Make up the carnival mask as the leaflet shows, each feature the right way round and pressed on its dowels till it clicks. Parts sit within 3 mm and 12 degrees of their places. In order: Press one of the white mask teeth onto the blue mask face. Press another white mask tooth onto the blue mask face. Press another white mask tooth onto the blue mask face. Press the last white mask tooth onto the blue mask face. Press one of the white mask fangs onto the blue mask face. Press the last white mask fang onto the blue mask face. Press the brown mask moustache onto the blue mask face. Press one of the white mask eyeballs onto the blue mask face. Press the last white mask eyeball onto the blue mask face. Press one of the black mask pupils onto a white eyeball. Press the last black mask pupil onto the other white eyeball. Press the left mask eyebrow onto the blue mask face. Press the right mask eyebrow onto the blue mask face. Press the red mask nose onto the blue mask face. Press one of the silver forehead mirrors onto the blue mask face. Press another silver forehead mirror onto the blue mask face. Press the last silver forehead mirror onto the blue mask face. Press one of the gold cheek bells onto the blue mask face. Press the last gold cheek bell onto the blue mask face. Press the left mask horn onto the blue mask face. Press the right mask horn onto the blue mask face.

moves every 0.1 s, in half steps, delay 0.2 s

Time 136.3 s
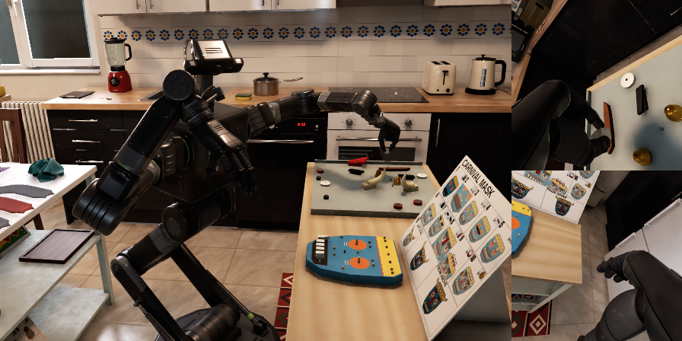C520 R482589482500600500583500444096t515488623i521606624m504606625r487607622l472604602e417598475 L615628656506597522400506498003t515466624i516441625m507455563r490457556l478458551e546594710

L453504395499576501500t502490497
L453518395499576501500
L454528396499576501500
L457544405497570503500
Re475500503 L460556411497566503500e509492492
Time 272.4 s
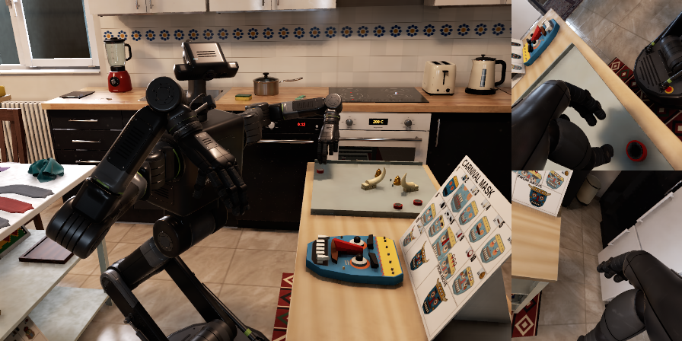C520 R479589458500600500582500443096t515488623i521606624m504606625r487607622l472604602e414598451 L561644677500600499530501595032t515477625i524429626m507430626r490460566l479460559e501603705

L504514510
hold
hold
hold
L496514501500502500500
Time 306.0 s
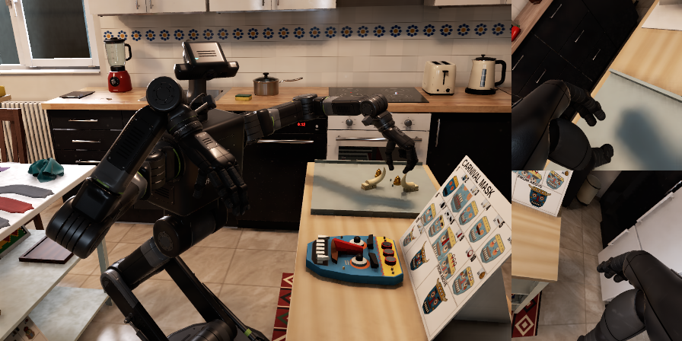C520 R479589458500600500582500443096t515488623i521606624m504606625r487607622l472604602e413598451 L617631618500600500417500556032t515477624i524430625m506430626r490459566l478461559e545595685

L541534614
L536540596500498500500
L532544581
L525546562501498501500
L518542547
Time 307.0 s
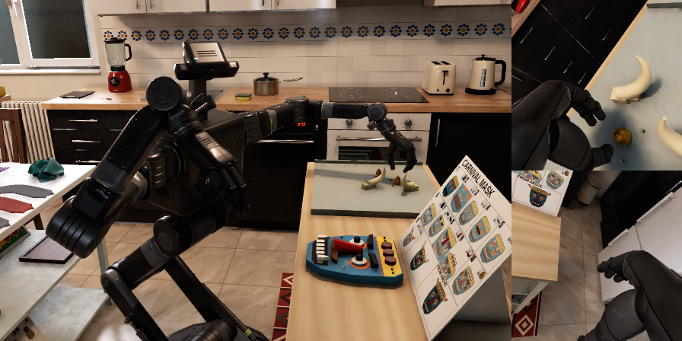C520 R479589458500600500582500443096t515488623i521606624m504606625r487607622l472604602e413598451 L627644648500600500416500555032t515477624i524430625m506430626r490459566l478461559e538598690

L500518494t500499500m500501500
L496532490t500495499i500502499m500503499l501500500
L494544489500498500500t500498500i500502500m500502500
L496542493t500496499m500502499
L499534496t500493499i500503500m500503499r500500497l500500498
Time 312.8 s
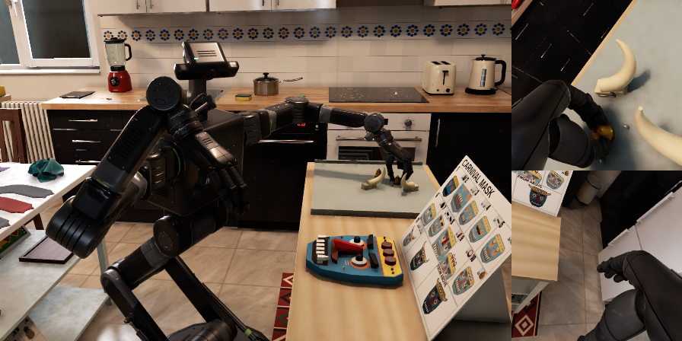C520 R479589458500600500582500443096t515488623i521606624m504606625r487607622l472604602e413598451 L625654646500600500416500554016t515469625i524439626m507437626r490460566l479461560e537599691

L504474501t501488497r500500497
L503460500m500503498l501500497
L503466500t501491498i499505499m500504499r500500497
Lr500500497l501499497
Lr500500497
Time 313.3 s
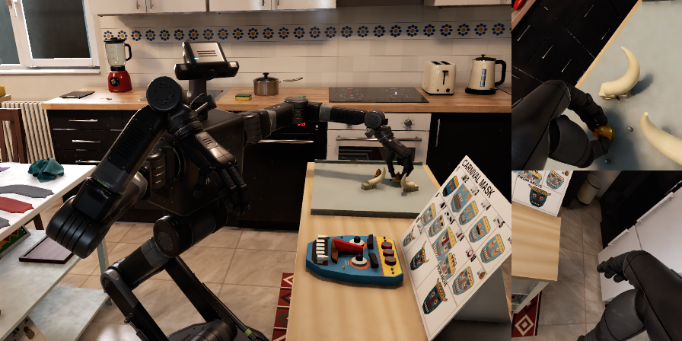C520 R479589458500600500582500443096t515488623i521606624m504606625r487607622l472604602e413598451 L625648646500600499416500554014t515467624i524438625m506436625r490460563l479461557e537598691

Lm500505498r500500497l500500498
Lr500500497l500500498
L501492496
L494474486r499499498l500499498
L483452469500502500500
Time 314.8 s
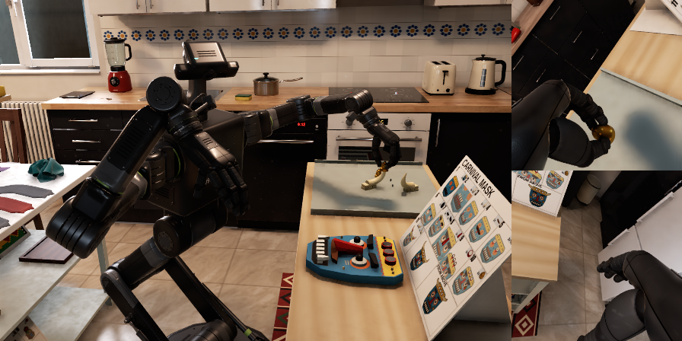C520 R479589458500600500582500443096t515488623i521606624m504606625r487607622l472604602e413598451 L596626601500600500418500557014t515467624i524439626m506437625r490458556l478458551e544596686

L425514378500504500500
L426522379
L426526379499504501500
L428532381499504501500
L429534385499504501500e560476376
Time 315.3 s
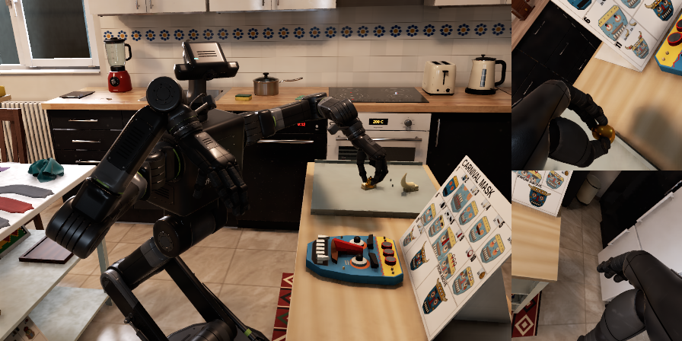C520 R479589458500600500582500443096t515488623i521606624m504606625r487607622l472604602e413598451 L579630575501600500419500559014t515467624i524439626m506437625r490458556l478458551e558591669

L433538392
L437538399499502501500
L444542409499502501500
L451540419500504500500
L461538435e515500398
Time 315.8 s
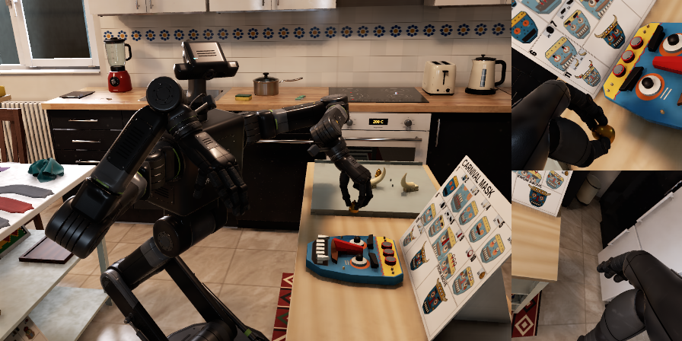C520 R479589458500600500582500443096t515488623i521606624m504606625r487607622l472604602e413598451 L563638550500600500421500561014t515467624i524439626m506437625r490458556l478458551e570589642

L469536449
L479528464
L487522476
L494512486
L500506494
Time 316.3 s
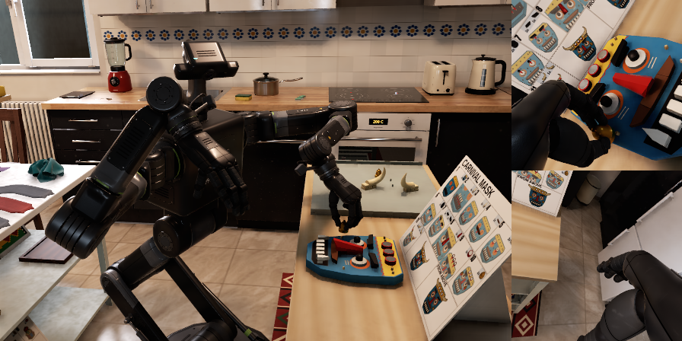C520 R479589458500600500582500443096t515488623i521606624m504606625r487607622l472604602e413598451 L555645538500600500422500562014t515467624i524439626m506437625r490458556l478458551e572591626

hold
hold
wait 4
L501504499
L501508499
L501512499
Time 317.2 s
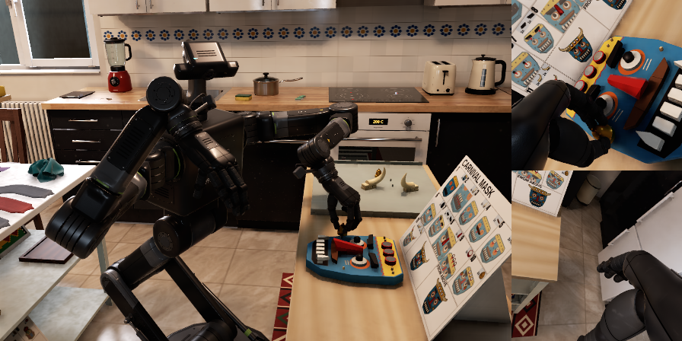C520 R479589458500600500582500443096t515488623i521606624m504606625r487607622l472604602e413598451 L555646537500600500422500562014t515467624i524439626m506437625r490458556l478458551e572592625

L503514500
L503512500
L503510500
hold
hold
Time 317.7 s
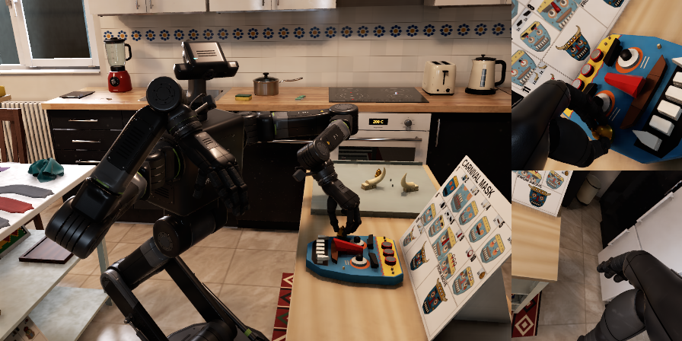C520 R479589458500600500582500443096t515488623i521606624m504606625r487607622l472604602e413598451 L554648537500600500422500562014t515467624i524439626m506437625r490458556l478458551e572593625

hold
L503512500t501490497i499506498m500505498r500499500
L503520500t501486496i499508498m500507497
Lt501486495i499508497
Lt501485495
L504504501i499506498
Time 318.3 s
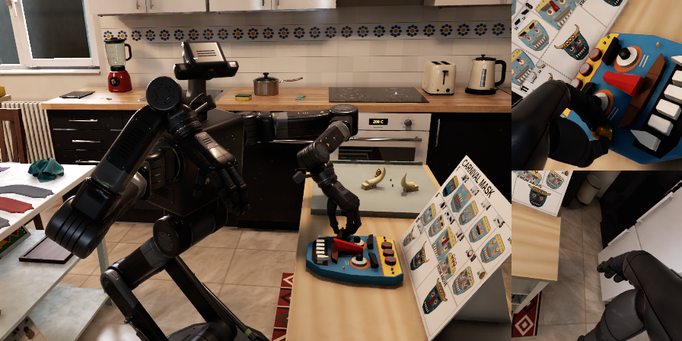C520 R479589458500600500582500443096t515488623i521606624m504606625r487607622l472604602e413598451 L554649536501600499422501562014t515468625i524441625m506438624r490457556l478458551e572594624

L503496503
L503494503
hold
hold
L503496500
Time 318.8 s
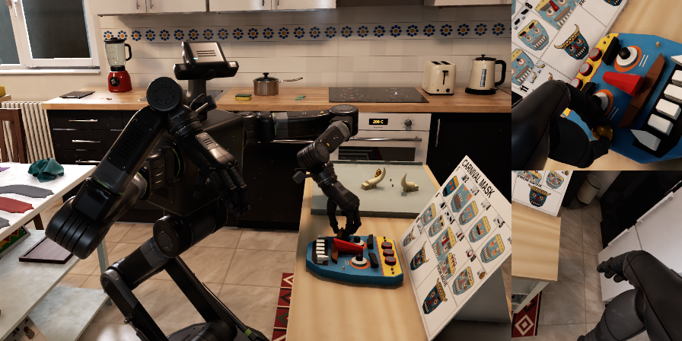C520 R479589458500600500582500443096t515488623i521606624m504606625r487607622l472604602e413598451 L554649537500600500422500562014t515467624i524440625m507437625r490457556l478458551e572594625

Lt501489497i499505498m500506498
L503500500t500496499i499502499m500502499
L503504500t500501500i500499500m500499500
Lt500501500i500499500m500498500
L503502500t500502500i500498500m500498500
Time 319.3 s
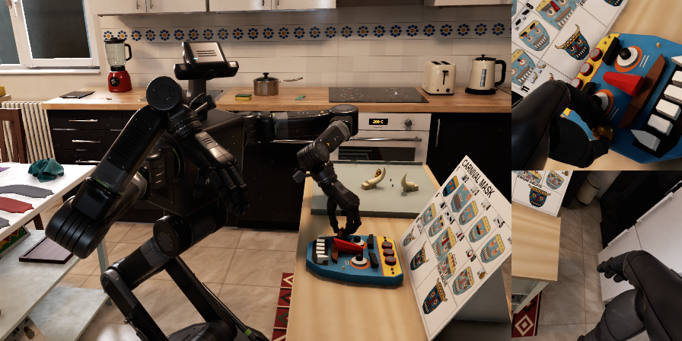C520 R479589458500600500582500443096t515488623i521606624m504606625r487607622l472604602e413598451 L554649537500600500422500562014t515468624i524440625m507437625r490457556l478458551e572594625

L503498500t500502500i500497500m500497500
L503492500t500506500i500493500m500495500r500501501l500501501
L504476501m500497500r500500503l500502504
L506460506r500502506l500501503e497466491
L518450530r500501503l501501505
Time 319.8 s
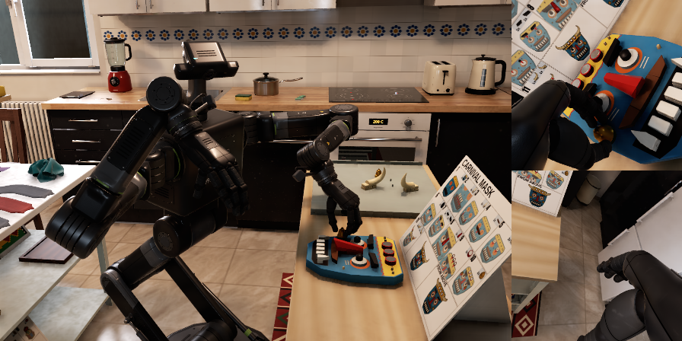C520 R479589458500600500582500443096t515488623i521606624m504606625r487607622l472604602e413598451 L554646537500600500422500562027t515474625i524432625m507431625r490458558l478460554e572593625

L531448560r500503504l501501504
L547450597501498501500r500502503l501501504
L556454616r500501503l500500502
L563462629500496500500r500500502e459494644
L562468632l500500501e444500642
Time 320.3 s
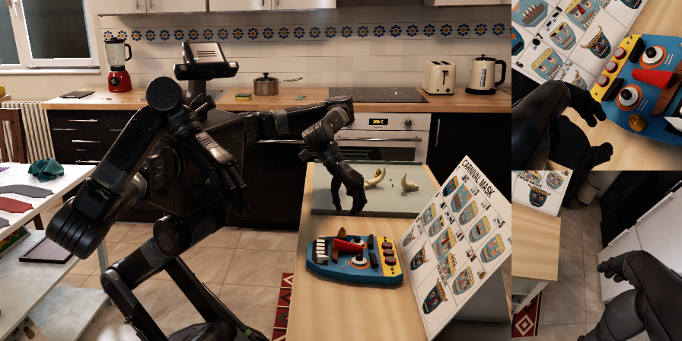C520 R479589458500600500582500443096t515488623i521606624m504606625r487607622l472604602e414598451 L563633555500600500421500561028t515475625i524431625m507431625r490460564l479461559e569588644

L564476634r500499501
L565482635501498501500r500499501
L564490634501496501500
L565492635
L567496636501496501500
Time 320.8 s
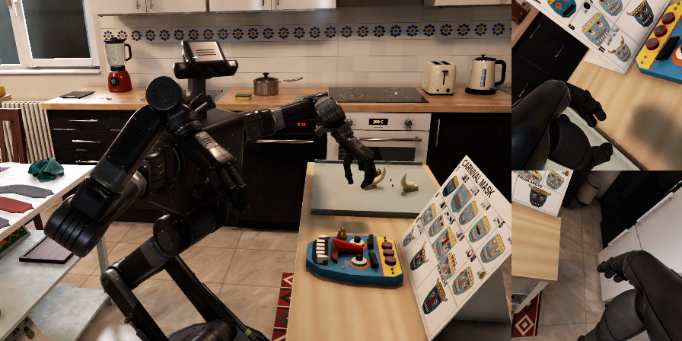C520 R479589458500600500582500443096t515488623i521606624m504606625r487607622l472604602e413597451 L576628584500600500420500560028t515475625i524431625m507431625r490460566l479461560e552592678

L565500635e410530574
L567504636e417530562
L565508635500498500500e423528550
L565512635500496500500e433524540
L562516635e440522531
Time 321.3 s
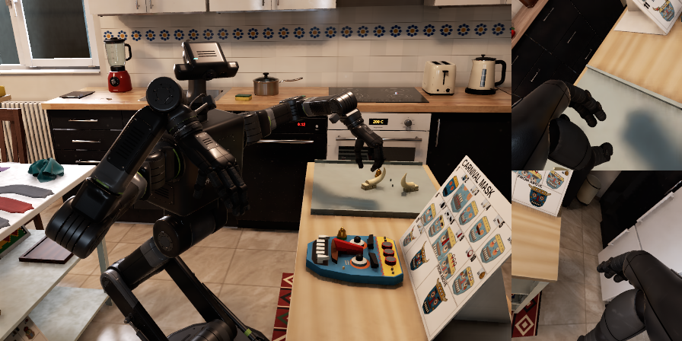C520 R479589458500600500582500443096t515488623i521606624m504606625r487607622l472604602e414598451 L591628616500600500419500558028t515475625i524431625m507431625r490460566l479461560e532599694

L564524634e450518524
L564528631500498500500e459514518
L558534619500496500500e469510514
L553538611e476510510
L546542595501498499500
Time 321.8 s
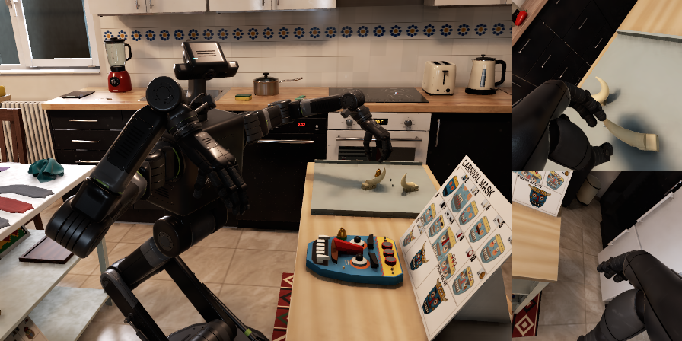C520 R479589458500600500582500443096t515488623i521606624m504606625r487607622l472604602e413598451 L605633647499600499417500556028t515475625i524431625m507431625r490460566l479461560e523602699

L540544584
L532540564501498499500
L525538548
L518530530
L513522521
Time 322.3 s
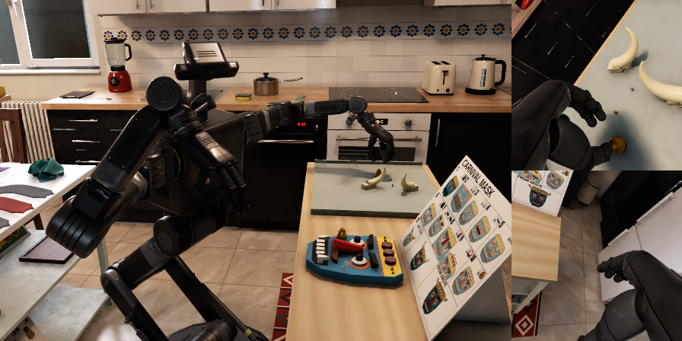C520 R479589458500600500582500443096t515488623i521606624m504606625r487607622l472604602e413598451 L613642665500600500416500555028t515475625i524431625m507431625r490460566l479461560e523603699

L507512510
L504508504
hold
hold
hold
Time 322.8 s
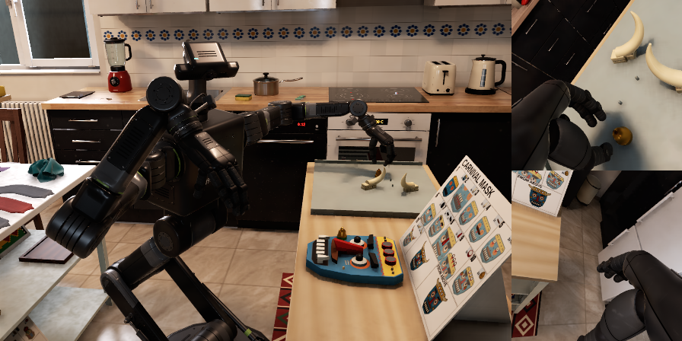C520 R479589458500600500582500443096t515488623i521606624m504606625r487607622l472604602e413598451 L614644668500600500416500555028t515475625i524431625m507431625r490460566l479461560e523603699

hold
L500518494
L497532489
L496542487500500503500
L499540490
L500534494
L503526497
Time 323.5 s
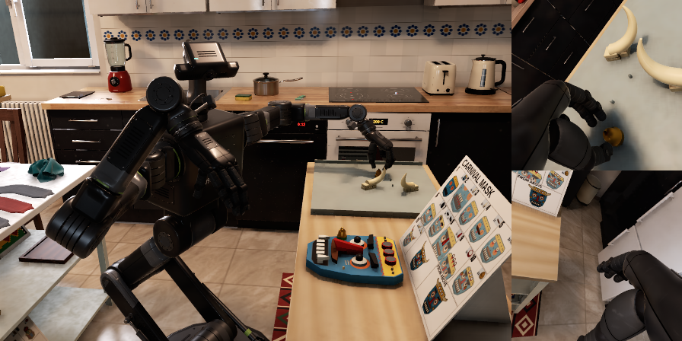C520 R479589458500600500582500443096t515488623i521606624m504606625r487607622l472604602e413598451 L613650666499600500416499555028t515475625i524431625m507431625r490460566l479461560e522603699

hold
hold
hold
L503506503t500497500i499503500m500502500
L503506503499498499500t500495500i499505500m500505500
Lt500495500i500505500
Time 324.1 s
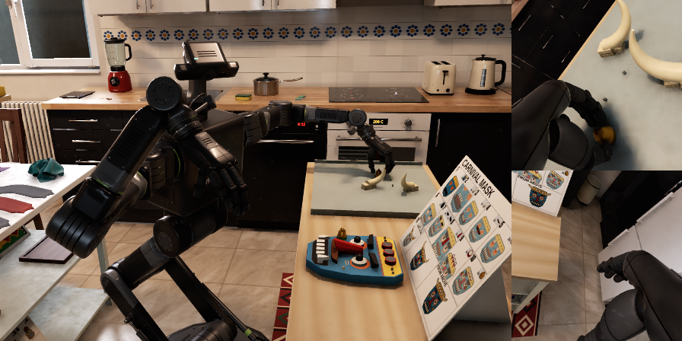C520 R479589458500600500582500443096t515488623i521606624m504606625r487607622l472604602e413598451 L613653665499600500416499555027t515474625i524432625m507432625r490460566l479461560e522603699

Lt500495500i500505500m500505500
L503504500t500495500i500505500m500505500
Lt500495500i500505500m500505500
L503500500t500498500i500501500m500501500
L504492501t500494498i500502499m499502499r500500499l500500499
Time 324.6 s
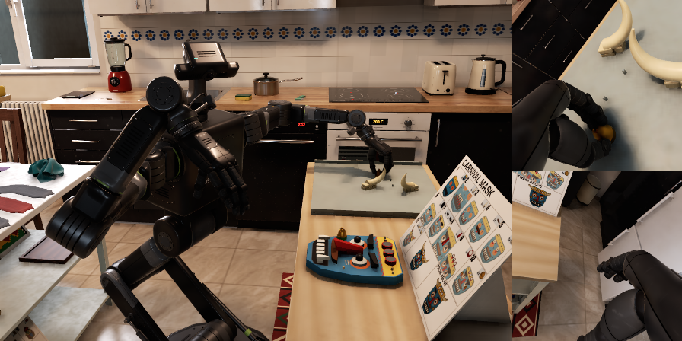C520 R479589458500600500582500443096t515488623i521606624m504606625r487607622l472604602e413598451 L613653665500600500416500554016t515469625i524439626m507438626r490460566l479461560e522603699

L504474501t501489496i499503498m499504497r500500497l501500497e484508507
L504460501t501490497e483510506
L503466500i499505499m500506498r500500497l501499497
Li499506499r500500497l501500497
Lt500491498
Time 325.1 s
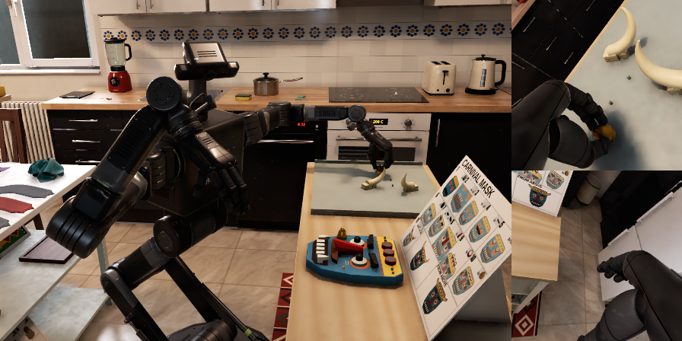C520 R479589458500600500582500443096t515488623i521606624m504606625r487607622l472604602e413598451 L613647665500600500416500554014t515467624i524439625m506438625r491460563l479461557e522603699

Lr500500497l500500498
L504504501
Lm500505498r499499497l500500498
hold
L504504501i499504499l500499498
hold
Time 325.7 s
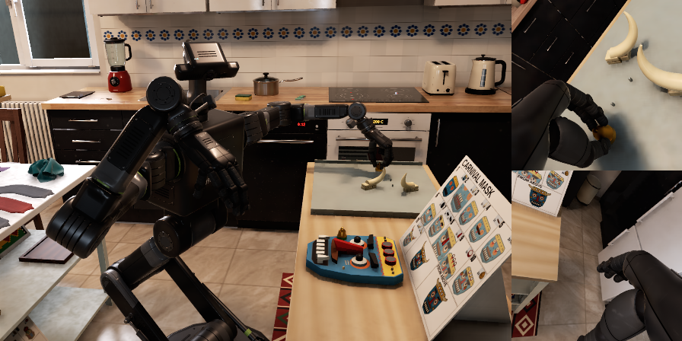C520 R479589458500600500582500443096t515488623i521606624m504606625r487607622l472604602e413598451 L613647665500600500416500554014t515468625i524440626m506438626r490459558l479461553e522603699

Lr500499499
hold
Lr500499499l500499499
hold
L501496493
L496482479
L488464456
L478450432500498500500
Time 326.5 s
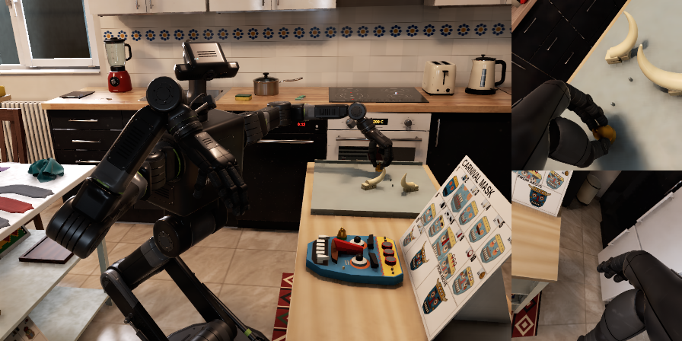C520 R479589458500600500582500443096t515488623i521606624m504606625r487607622l472604602e413598451 L613646665500600500416500554014t515468625i523439626m506438626r490458556l478459551e522603699

L468446408
L461448392501498501500
L457452379501496501500
L457458377e527494490
L456464372499496501500e537494483
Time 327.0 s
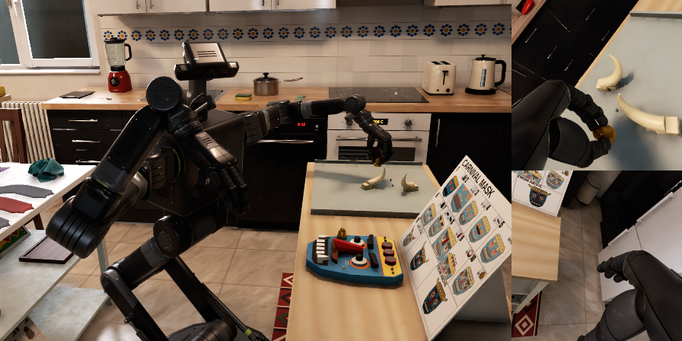C520 R479589458500600500582500443096t515488623i521606624m504606625r487607622l472604602e413598451 L605634645500600500415500553014t515468625i523439626m506438626r490458556l478459551e524601699

L456470372
L454476368499496501500
L454480368
L454486368500496500500
L454488371
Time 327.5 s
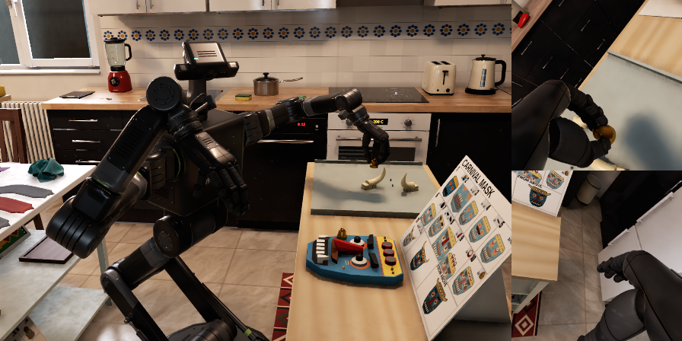C520 R479589458500600500582500443096t515488623i521606624m504606625r487607622l472604602e413598451 L592625611500600500413500550014t515468625i524439626m506438626r490458556l478459551e537597691

L453492369499496501500e587462417
L454494368e587458403
L453498367499496501500e584454386
L453502369500496500500e577458373
L454504368
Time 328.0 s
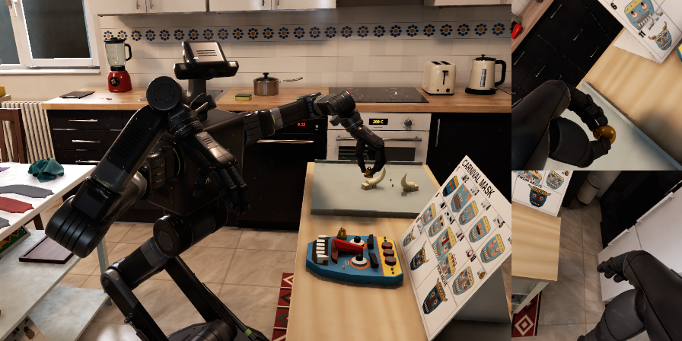C520 R479589458500600500582500443096t515488623i521606624m504606625r487607622l472604602e413598451 L581623580500600500412500547014t515468625i524439626m506438626r490458556l478459551e557590671

L453508369500496500500
L453512369
L453514369499496501500e532474342
L454520371e517474343
L453526369499496499500
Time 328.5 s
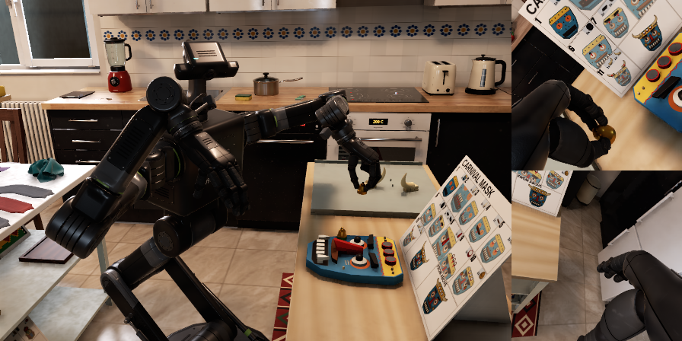C520 R479589458500600500582500443096t515488623i521606624m504606625r487607622l472604602e413598451 L570624552500600501411500545014t515468625i524439626m506438626r490458556l478459551e570584638

L454530374
L456536375499496499500
L459540381e472504357
L463546391499498501500
L467546406499498501500
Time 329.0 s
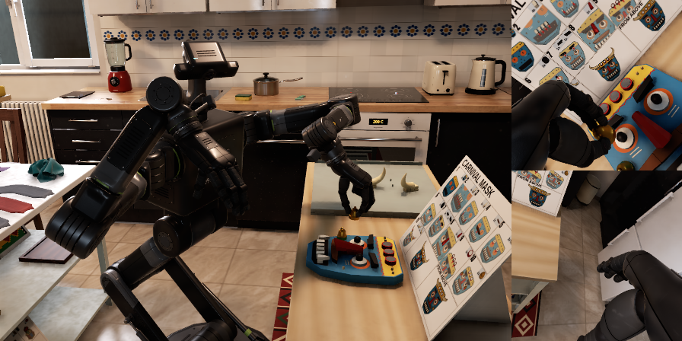C520 R479589458500600500582500443096t515488623i521606624m504606625r487607622l472604602e413598451 L558631522501600500409500542014t515468625i524439626m506438626r490458556l478459551e568584603

L472548421
L479546436499498499500
L485544453
L489536466
L495526477
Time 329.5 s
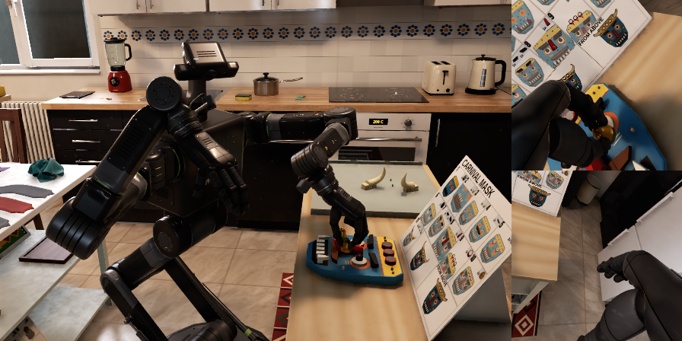C520 R479589458500600500582500443096t515488623i521606624m504606625r487607622l472604602e414598451 L551641501500600500409500540014t515468625i524439626m506438626r490458556l478459551e562589584

L500516489
L501508496
hold
hold
hold
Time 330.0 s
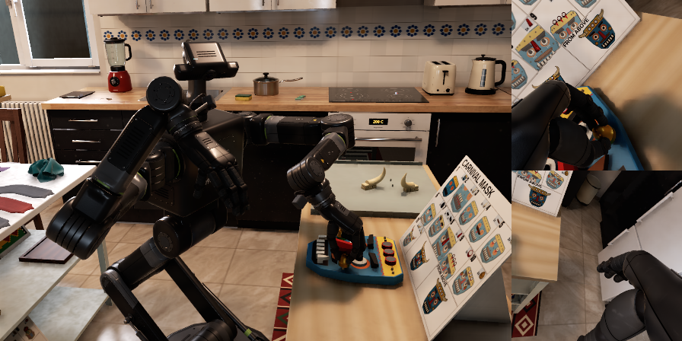C520 R479589458500600500582500443096t515488623i521606624m504606625r487607622l472604602e414598451 L549646497501600500409501540014t515468625i524439626m506438626r490458556l478459551e560591581

hold
hold
L503500500
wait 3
L504506501
L504512501e490496484
L504516501e490498484
L504514501e490498484
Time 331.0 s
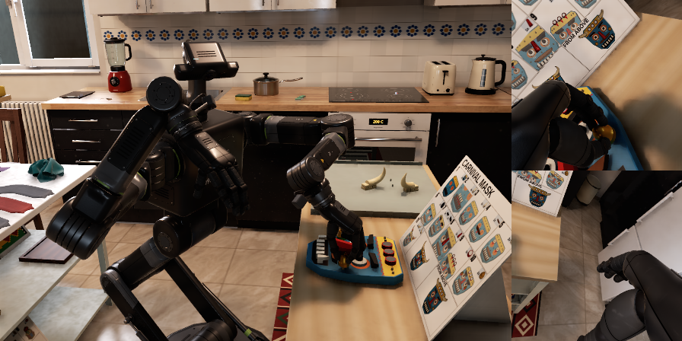C520 R479589458500600500582500443096t515488623i521606624m504606625r487607622l472604602e414598451 L549646497501600500409501540014t515468625i524439626m506438626r490458556l478459551e560592581

L503510500
L503510503
L504508501
hold
hold
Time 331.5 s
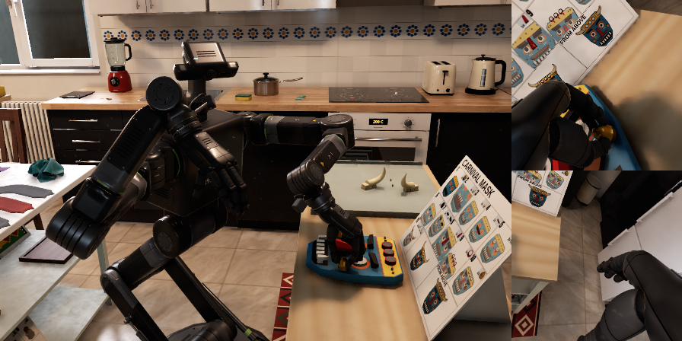C520 R479589458500600500582500443096t515488623i521606624m504606625r487607622l472604602e414598451 L549648497501600500409501541014t515468625i524439626m506438625r490458556l478459551e560592581

L504512501t500487496i499507497m500507497r500499500
L504520501t501485495i499508497m500508497
Lt501484495
L503516503501498501500
L503506503
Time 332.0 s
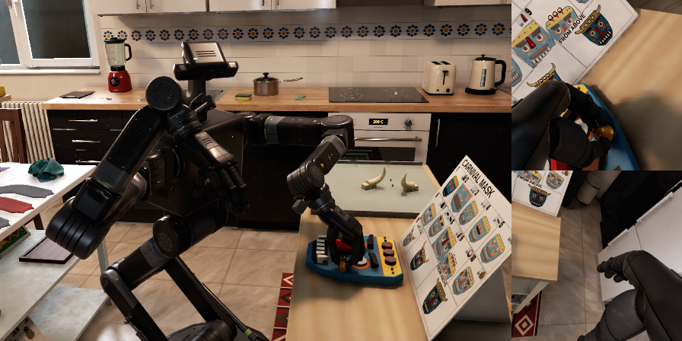C520 R479589458500600500582500443096t515488623i521606624m504606625r487607622l472604602e414598451 L549649497501600499409501540014t515469625i524441625m507439625r490457556l478459551e560593581

L503498503
hold
L503498503
hold
hold
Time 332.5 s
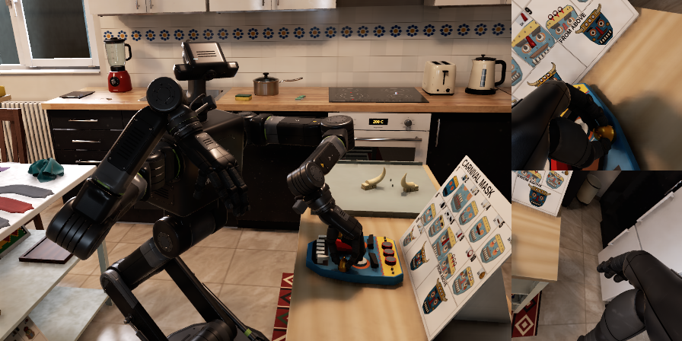C520 R479589458500600500582500443096t515488623i521606624m504606625r487607622l472604602e414598451 L549649497500600500408500540013t515468625i524441625m507439625r490457556l478459551e560593581

hold
L504502501t500492498i499504499m500504498
Lt500501500i500501500m500501500
Li500499500m500499500
Lt500501500i500498500m500498500
L504498501t500501500i500498500m500497500
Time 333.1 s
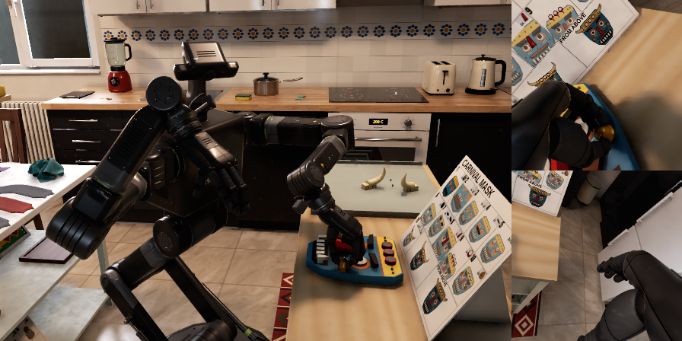C520 R479589458500600500582500443096t515488623i521606624m504606625r487607622l472604602e414598451 L549649497500600500408501540016t516470625i524439626m507438626r490457556l478459551e560593581

L503492500t500502500i500497500m500497500
L503474500t500506499i500494500m500495500r500501502l500500502
L503462506500502500500r500502506l500501503
L512458533500506500500t500503500r500501505l501502506e507466518
L525466568503510500500i499499500r500501503l500501503e525468554
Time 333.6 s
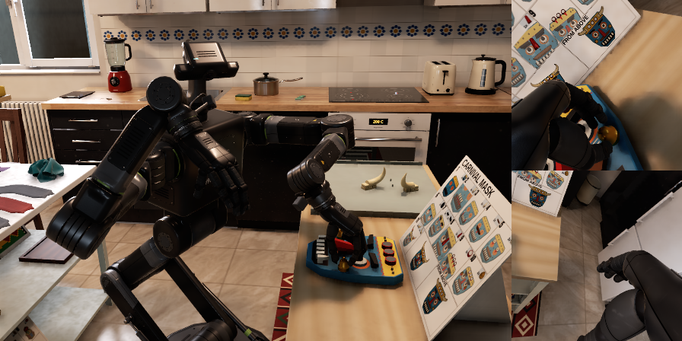C520 R479589458500600500582500443096t515488623i521606624m504606625r487607622l472604602e414598451 L549644498501600500408501540027t516475624i524433626m507433625r490458559l478459552e560591582

L539474605504516499500m499500500r500500502e539472591
L546484629506520500500t500499500r500500502l500500502e541480616
L548490638504520499500r500500502e537486635
L550492639506520497500r500500502e526490640
L548494640506522497500r500500502l500500502e513496647
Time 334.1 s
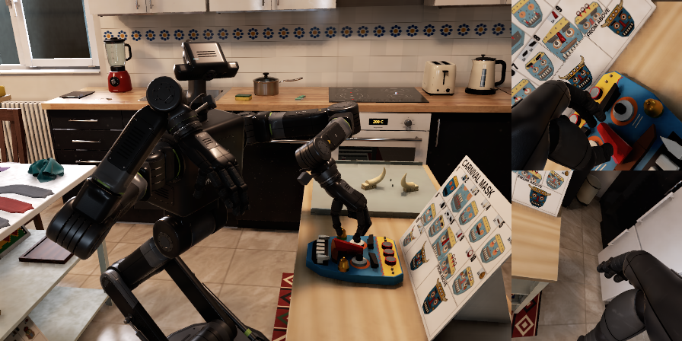C520 R479589458500600500582500443096t515488623i521606624m504606625r487607622l472604602e414598451 L558638525502600502415501552028t516475625i523432626m506432625r490459564l478460557e569586607

L548494638507522499500e500500651
L548498638507520499500r500501501e486504654
L550498639506520497500r500501501l501501501e469508657
L547500639506520497500e453516658
L547502642506522497500e435520656
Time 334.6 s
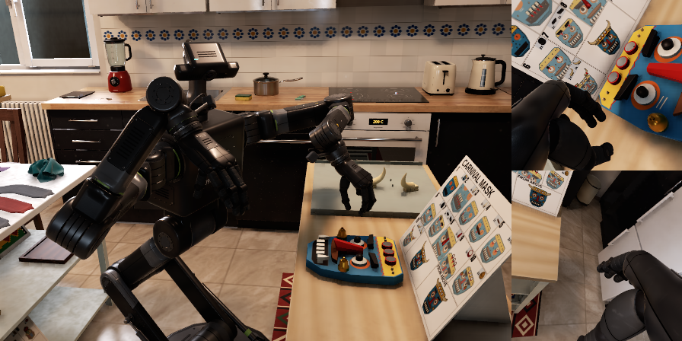C520 R479589458500600500582500443096t515488623i521606624m504606625r487607622l472604602e414598451 L569637558506600506425501566028t516475625i523432626m506432625r490460566l479461560e568587646

L548502640506522497500
L548504638504522499500
L550506639504522496500
L550508639504520496500
L548508638504520496500
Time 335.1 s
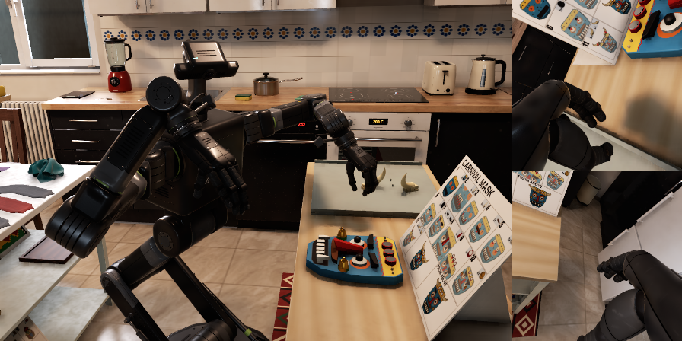C520 R479589458500600500582500443096t515488623i521606624m504606625r487607622l472604602e413598451 L579637588509599508437500578028t516475625i523432626m506432625r490460566l479461560e549595681

L547510636504520496500e399530574
L543512626504520496500e410528557
L541514619503520497500e420528542
L537516606503516497500e435522531
L533518591503514497500e447518524
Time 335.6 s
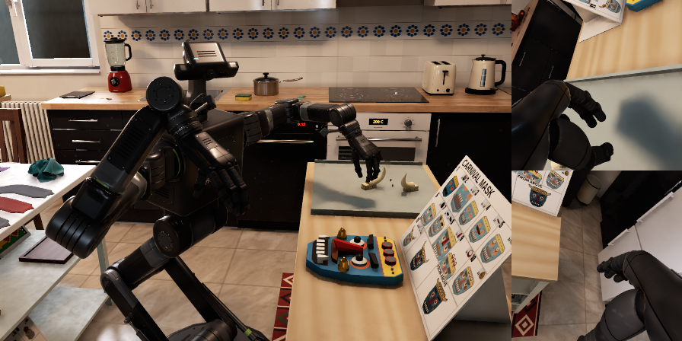C520 R479589458500600500582500443096t515488623i521606624m504606625r487607622l472604602e413598451 L589639619514599508450500587028t516475625i523432626m506432625r490460566l479461560e527601697

L526520572503512497500
L521522555501510499500
L515522535
L511520520
hold
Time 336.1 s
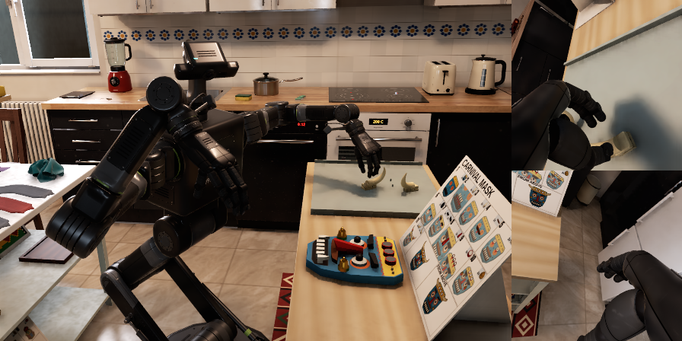C520 R479589458500600500582500443096t515488623i521606624m504606625r487607622l472604602e413598451 L594643635517598508458500591028t516475625i523432626m506432625r490460566l479461560e520603700

hold
hold
L501520501500502500500t499502500i500498500m500498500
L503536503t499503500i500497500m500497500
L503550503
L504546501t500501500
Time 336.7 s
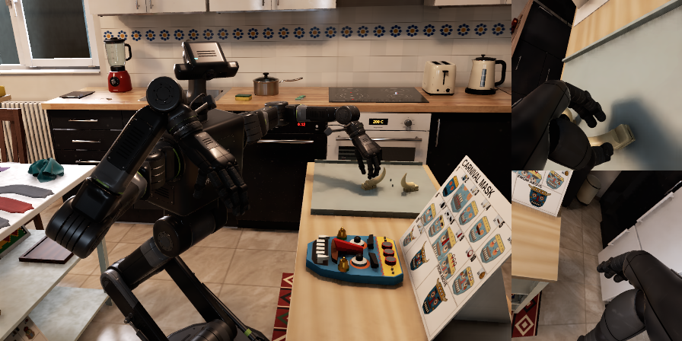C520 R479589458500600500582500443096t515488623i521606624m504606625r487607622l472604602e413598451 L595646636517598508458500591030t515476625i523431626m506431625r490460566l479461560e519603700

L503538500
L503528500
L503516500
hold
hold
